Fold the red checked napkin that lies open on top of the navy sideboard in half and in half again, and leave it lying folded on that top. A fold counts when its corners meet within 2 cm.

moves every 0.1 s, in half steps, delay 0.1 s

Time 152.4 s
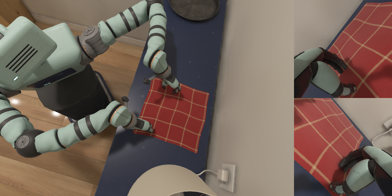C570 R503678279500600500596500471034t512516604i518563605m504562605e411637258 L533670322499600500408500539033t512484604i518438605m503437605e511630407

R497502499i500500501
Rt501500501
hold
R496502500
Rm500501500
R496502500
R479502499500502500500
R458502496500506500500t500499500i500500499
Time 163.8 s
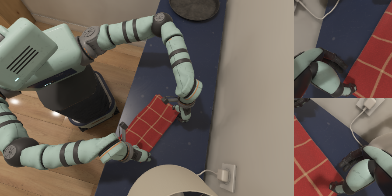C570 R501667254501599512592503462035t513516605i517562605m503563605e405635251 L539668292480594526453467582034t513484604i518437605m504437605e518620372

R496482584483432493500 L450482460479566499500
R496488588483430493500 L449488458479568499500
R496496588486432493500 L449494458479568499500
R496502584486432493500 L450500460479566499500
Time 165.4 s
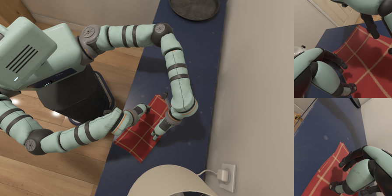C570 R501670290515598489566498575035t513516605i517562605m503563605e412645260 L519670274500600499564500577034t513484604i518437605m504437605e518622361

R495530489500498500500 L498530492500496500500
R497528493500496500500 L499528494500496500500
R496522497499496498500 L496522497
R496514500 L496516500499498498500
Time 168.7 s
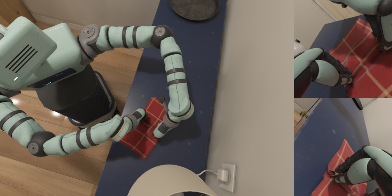C570 R501677288517598492563495578000t510532606i518540605m503542607e411651258 L519676272501600499561500579000t513468605i518458605m504462605e518624360

R496440502501498497500t507538480i497481489m502484491 L496428502507498492500i495530481
R495430503504498494500t506531486i498485493m502487493 L497418504514498487500
R496424502507498492500t505526489i498488494m502488494 L499412503522498481500
R499422503511496490500 L502414504527496474500
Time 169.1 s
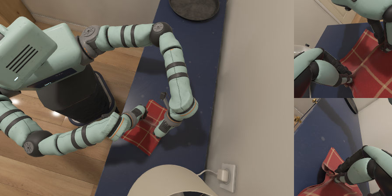C570 R501663288520598494562492578000t510531606i518540605m502542607e411645258 L520661273508599506560490579000t513467605i518458606m504462605e517619359

R503426505510494489500t506530488i498486493 L506422508532496469500
R504434509512494488500t507534485i497484492m504487493 L508436512533496471500
R505442511512494488500t508537482i497482490m504486492 L508454512527498474500e474480450
R508456512512494488500t509541478i497478487m504484490 L508470512523498478500
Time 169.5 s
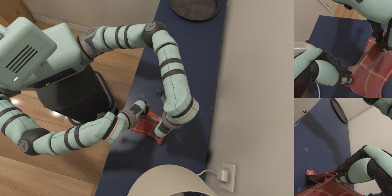C570 R502648289528596503557481580000t509532606i518540605m501542608e412639260 L522646275527592528552461576000t513467605i519458606m504463605e510610350

R511470513512494488500t510544474i497476485m504482489 L508484512520498482500
R507482510508496489500t510546470i497473483m504481488 L506490508514498487500
R501492506m503480487
Rt509541476i497477486m503482489
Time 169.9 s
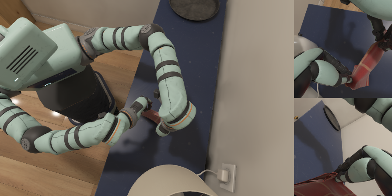C570 R505643291535593511552471580000t509533606i518540605m502543608e413638262 L525643277537584539546447571000t513467605i518458605m504463605e507608345

Rt507535483i497482490m502485491 L496498502
Rt506527489i498487494m502488493
Rt506526489i498487494
Rt505527489
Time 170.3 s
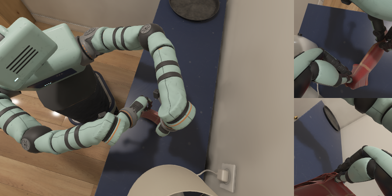C570 R505643292535593511552471580000t509533606i518540605m503543608e413638262 L525643277537584539546447571000t513467605i518458605m504463605e507607345

hold
hold
hold
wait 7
Re496490495
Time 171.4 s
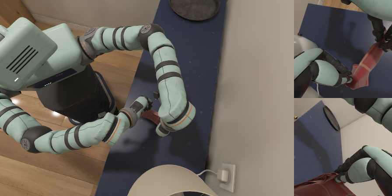C570 R505643292535593511552471580000t509532606i518540605m502543608e413638262 L525643277537584539546447571000t513467605i518458605m504463605e507607345

Re492482493
R498496505505500496500e494488492 L501496506
R505496515509498487500e497508493 L508496516502502499500
R512498525513494481500 L516498528
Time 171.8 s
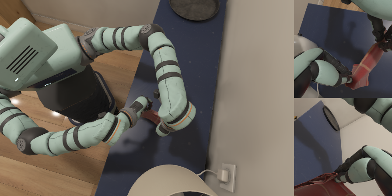C570 R505643292537592512552469580000t509532606i518540605m502543608e412635260 L525643277537584539546447571000t513467605i518458605m504463605e507607345

R521498534516494479500 L523498538
R523500538516494481500t506530488i498485493 L526496541
R518500533512494483500t507534485i498483491m503486492 L522498536
R509504518507496488500e504514509 L509500520
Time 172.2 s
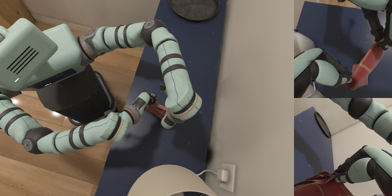C570 R510643299548585523543454578000t509532606i518540605m502543608e414641262 L530643285537584539547446570000t513467605i518458605m504463605e510608351

R495506498t506527489i498487493m503488493e494506492 L495504498e502510490
R479510479e484512476 L481510478
R468514462 L468514462
R461514452499500503500t507531486i497484492m504487492 L461514452494500501500
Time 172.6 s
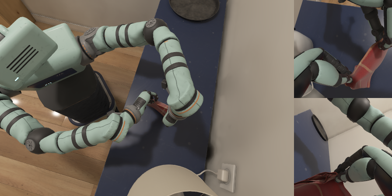C570 R510645299552581527540449577000t509533606i519540605m501543608e412644260 L530645285538584540547446570000t513467605i518458605m504463605e511610352

R457518447495502507500t508535483i496482490m504485491 L458518449483500506500
R457524447490504511500t508538480i496479489m504484491 L459524451474502510500
R458532449486504513500t509542476i496477486m504482489 L457530452469504510500
R457540447486502513500t510545472i496475484m503480488 L458540449469504510500
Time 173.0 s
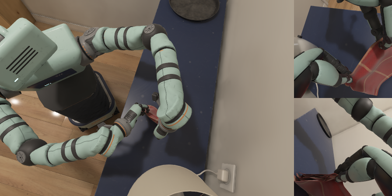C570 R502650288549584522543454578000t509534606i518540605m502543608e405647251 L522650273534589531549455575000t513467605i518458606m504463605e510611348

R457544447488502512500t511546470i496474483m503480487 L458546449470504512500
R457550447489504514500 L459550451470504512500
R461552450489504514500 L460550453469504510500e514536493
R462550454488502512500 L461550456471506509500
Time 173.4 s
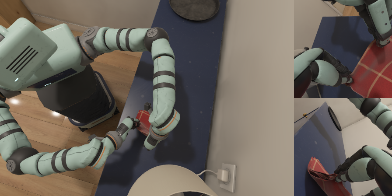C570 R493661276541590513549466580000t509534605i518540605m502543608e397651244 L513661261528596510554476581000t513467605i519458606m504463604e512615348

R465546459489502510500t510545473i496475484m503480488 L465548459476506509500
R469540464491502509500t509541476i496478486m503481489 L469542464477504509500
R474532468493502508500t508535483i497482490m502484491 L475534472481504507500e501518484
R480522476495502507500t507527489i498487494m502487493 L481524478485504505500e498508486
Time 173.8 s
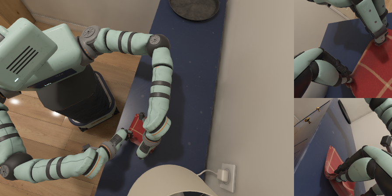C570 R486672266535594505553476582000t509534605i518540605m502544608e391654239 L506672251521597492558494582000t513467605i519458606m504463604e514621346

R484512485495500504500t506526490 L486512485488502503500e498510487
R489506492497500504500 L489506492
R494500496
R496498500t507531487i498484492m501485492 L497498499
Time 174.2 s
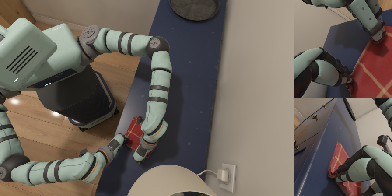C570 R483676262531595502554481582000t508533606i517540605m503544608e388655238 L503676247518597484559502581000t513467605i519458606m504463604e514622344

Rt507527490i499487494m501487493 L498496501498500501500
Rt507529488i498485493m501486492 L498496501
Rt508533485i497482491m502484491
R496496500503500496500t507527490i498486494m502487493
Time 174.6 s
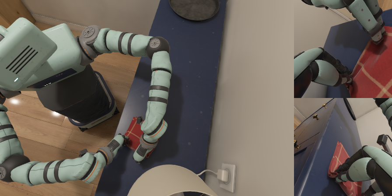C570 R483676261531595502554481582000t508533606i518540605m503544608e388655238 L503676247518597483559503581000t513467605i519458606m504463604e514622345

R494494496513496489500 L496496500499500498500
R491494491524492482500 L495496498
R490494489530490479500t507528489 L494496496497502499500
R489496492529490477500t508530488i497486493m504487493 L494496496
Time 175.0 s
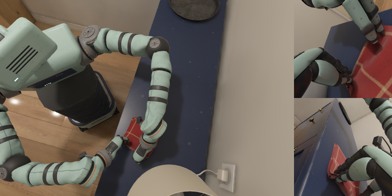C570 R482675261536593509551473581000t508533606i518539605m501543608e386660238 L503676247518597483559503581000t513467605i519458606m504463604e514622344

R490496494529492477500t507528489i497487493 L495494498496500497500
R491496491530492479500t508532486i497485492m504486492 L495494498496500497500
R491496491530490479500t509536483i496482490m504484491 L495494498
R492496493526492481500t509539480i496479488m504482490 L495496498497500499500
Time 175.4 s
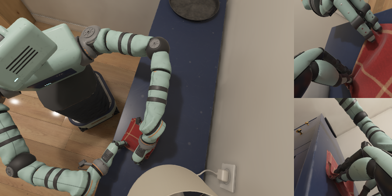C570 R481675259550580534538444574000t508534605i519539605m501544608e384670240 L502675246519596481560504580000t513467605i519458606m504463604e514622344

R494498496515496489500t510542476i496477486m503481488
R496498502505498496500t510541478i496478487m503481489
R496496502t509537481i497480489m503483490
Rt508531487i497484492m502485492
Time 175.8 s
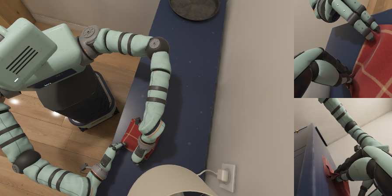C570 R481674258555570546529432568000t508534605i518539605m502544608e385675242 L501675246520596480560505580000t513467605i519458606m504463604e514622344

Rt507527490i498487494m502487493
Rt507525491i498489495m502488494
R496492500t506511496i499500499m499498496
R493490499t505492499i500516502m498511497
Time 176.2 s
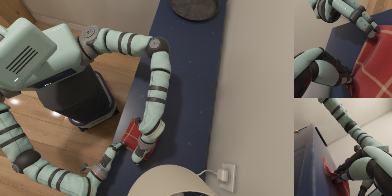C570 R481674258555570546529432568000t508533605i518540605m505545609e385675242 L501675246520596480560505580000t513467605i519458606m504463604e514622344

R493490499t505483499i500522501m501513497
R495490498t505480499i500522499m501516498
R495490498t501487499i500512498
R494486496i500504499m500505500
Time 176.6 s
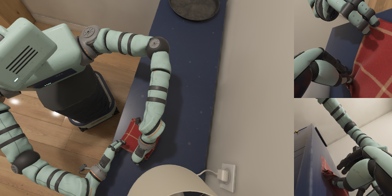C570 R480673258555570546529433568025t513521605i518559606m503558605e384674242 L502675246520596480560505580000t513467605i519458606m504463604e514622344

R490474494t500499500e504494500
R495460503496500502500e511492504
R508452527491502509500e521478503
R524452551487504515500
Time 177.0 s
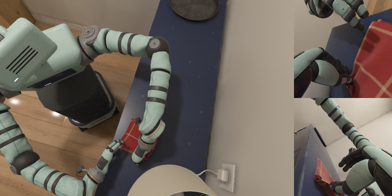C570 R479668257555571545529433569035t513516604i518563605m503563605e385673242 L501675246520596480560505580000t513467605i519458606m504463604e514622344

R538460570484506517500
R544472583482506518500
R547488589483506519500
R547502584483506519500
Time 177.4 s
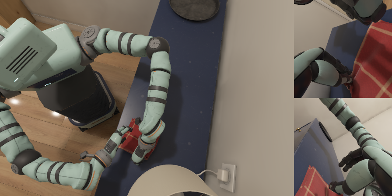C570 R487661271546582534540446574035t513516604i518563605m503563605e393664243 L501675246520596480560505580000t513467605i519458606m504463604e514622344

R542514575482506518500e548456530
R535526563485504514500e538466528
R522532547492504506500
R514534533496502502500
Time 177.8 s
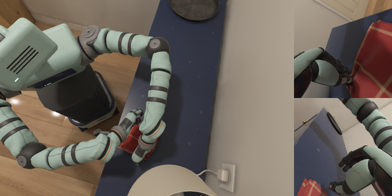C570 R496665286536591522549462579034t513516604i518563605m503562605e403655249 L502675246519596480560505580000t513467605i519458606m504463604e514622344

R507532519
R502526508
R499512503
R496500502
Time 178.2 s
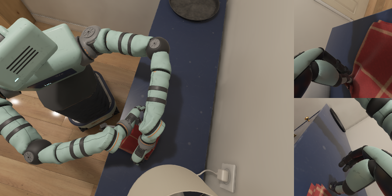C570 R499672291535591520550464579034t513516604i518563605m503562605e405658252 L502675246520596480560505580000t513467605i519458606m504463604e514622344

hold
hold
R499500503
R501504506
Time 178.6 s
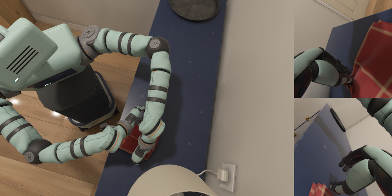C570 R499672291535591520550464579034t513516604i518563605m503562605e404658252 L502675246520596480560505580000t513467605i519458606m504463604e514622344

R501508506
R499510503
R496508502
R496504500
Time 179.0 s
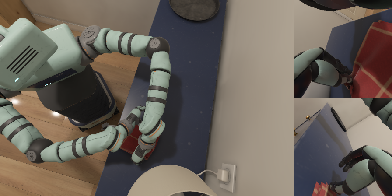C570 R500675292535591520550464579034t513516604i518563605m503562605e405659253 L502675246520596480560505580000t513467605i519458606m504463604e514622344

R497500499
hold
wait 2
R495498503
R492500502
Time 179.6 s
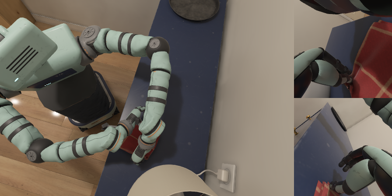C570 R500676292535591520550464579034t513517604i518563605m503562605e405660253 L501675246520596480560505580000t513467605i519458606m504463604e514622344

R490500503
R488498503
R487498504t501497501
R488498503
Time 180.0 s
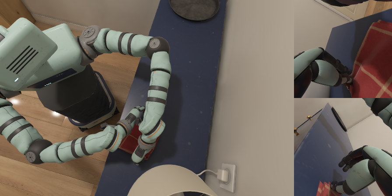C570 R498676292535591520550464579033t512518604i518563605m503562605e404661252 L502675246520596480560505580000t513467605i519458606m504463604e514622344

R492498502t502497501
hold
Rt502496500
Rt503496500
R496496502 Lt506457471i495529481
R495482498t503496501 Lt504468482i497519489m501504496
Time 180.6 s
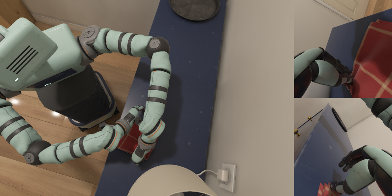C570 R497676292535591520549464579033t511517604i518563605m503562605e403661251 L502675246520596480560505580000t513467605i519458606m504463604e514622344

R494470496501504502500 L496496500t500495496i499496499m500487501
R494472496502518508500t500501500 Lt499515500i500482500m499479502
R494482496501534515500t499502499 L496496500t498519500i499481499m498477501
R493488495499546521500 Lt499519501i499484500m498483500
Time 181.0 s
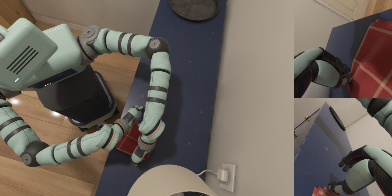C570 R496672291534592518555465576036t514514605i518563605m503562605e402657249 L501675245520596480560505580002t514467604i518452605m505452605e514622344

R494490492500552522500t499501500 L496494500t500509500i500494500m499493500
R494494492500556522500 L496480502t500502500i500499500m500499500
R492498493499556525500 L500464504
R492500493500554524500 L504448509
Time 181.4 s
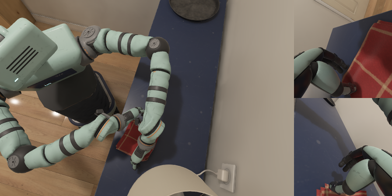C570 R495671289523597507584477548035t513516604i518563605m503562605e400645246 L501674245520596480560505580035t513484605i518437605m503437606e513621344

R495502494501550520500 L512438516
R496504495500542518500 L521432525498500501500
R497504499499536516500 L528428535496502502500
R498502501500530513500 L532432540
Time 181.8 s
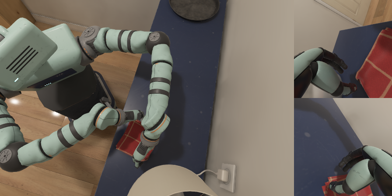C570 R494672287508600501599492514034t513516605i518563605m503562605e402634249 L505661249519596479560506580034t513484605i518437605m504437605e514618348

R498502501500522509500 L532440540499500503500
R498500501500512504500 L531450536
R498498501499504503500 L527460534
L523468529500500500500
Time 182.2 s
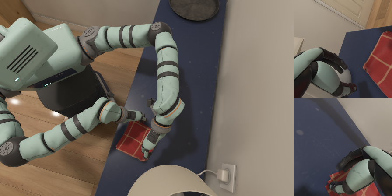C570 R494673287501600501600499497034t513516605i518563605m503562605e405630252 L512649257517596477560508580034t513484605i518437605m504437605e515616356

L517474523
L509484514
R496496500 L500492504500500500500
hold
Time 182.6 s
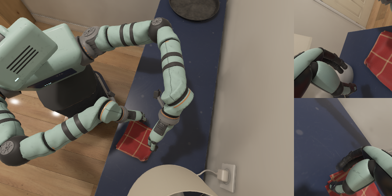C570 R494674287500600500600500497034t513516605i518563605m503562605e405630252 L516644262517596477560508580034t513484605i518437605m504437605e516616360

hold
R497502499499506503500
R497508499499510507500
R497512499
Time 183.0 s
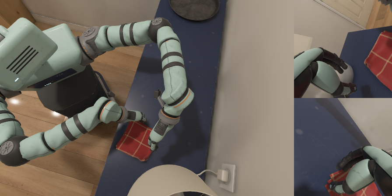C570 R494674287499600500600501495034t513516605i518563605m503562605e405630253 L516644262517596477560509580034t513484605i518437605m504437605e516616360

R498514501501502502500
R498512501
R498508501
R496502502
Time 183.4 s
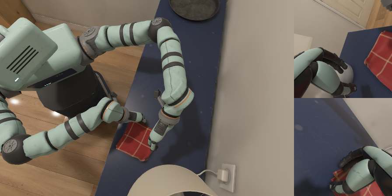C570 R494677287496600500600504492034t513516605i518563605m503562605e406631253 L516644262517596477560508580034t513484605i518437605m504437605e516616360

hold
L498498501
Rm501501501
hold
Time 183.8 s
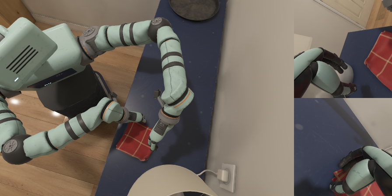C570 R494678287497600500600503492034t513516605i518563605m503562605e406631253 L516644262517596477560509580034t513484605i518437605m504437605e516616360

R499500498
R499502498
R500504500m500502502
R498506501
